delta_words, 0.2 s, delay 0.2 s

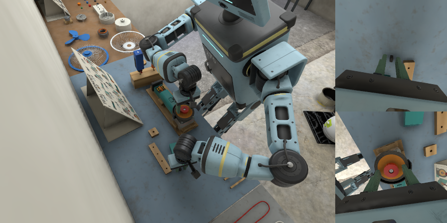R 101 735 559, 1 100 1, -91 1 -43, 59. L 80 837 308, 0 100 -1, -96 0 -29, 25. Base. Camera 861, 2 81 59, 100 -3 0

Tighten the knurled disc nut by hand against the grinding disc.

R near 1 ccw 29
